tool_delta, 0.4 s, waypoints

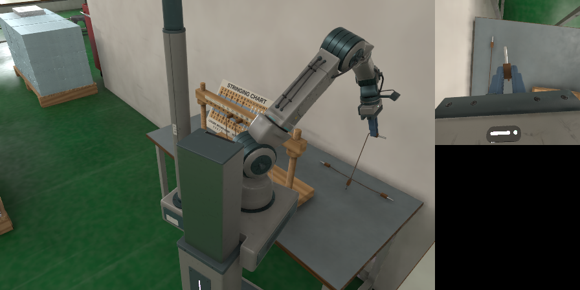R 611 638 1057, 27 94 -22, -63 0 -78, 13. Base. Camera 977, 0 55 83, 100 0 0

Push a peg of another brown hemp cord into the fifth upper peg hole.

R487591493506500483487 B500500500
